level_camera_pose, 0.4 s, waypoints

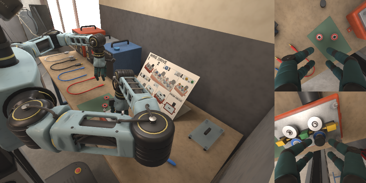R -60 506 469, -11 99 -8, 39 -3 -92, 37, tips 19 -26 131, 19 27 131, -19 26 131, -19 -26 131. L -197 454 767, 0 100 0, 1 0 -100, 28, tips 19 22 131, 19 -22 131, -19 -21 131, -19 22 131. Base. Camera 1456, 3 58 81, 100 -6 0
R485626367489599492539497408037t500500500i500500500m500500500r500500500 L451614442500600500501500400028t500500500i500500500m500500500r500500500 B500500500

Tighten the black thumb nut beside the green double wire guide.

R487626365497599487591497458036i500500499 Li500499500m500500499r500499500
